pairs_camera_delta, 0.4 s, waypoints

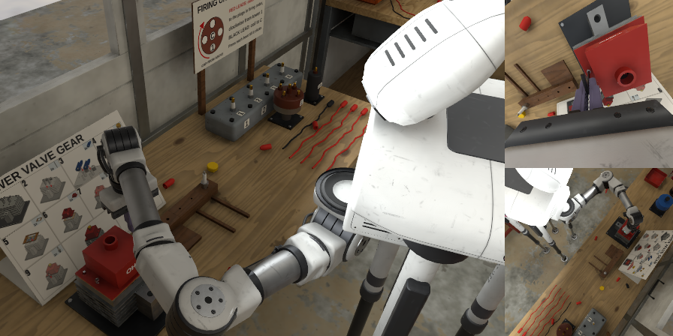R -260 126 1020, -5 76 65, -70 43 -57, 4. Base. Camera 957, 5 -76 -64

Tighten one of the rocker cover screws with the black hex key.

position x=+1 y=-14 z=-11 rotation rx=+1.9 ry=-28.6 rz=-24.2 grip=-4 | base forward=+0 left=+0 turn_left=+0.0
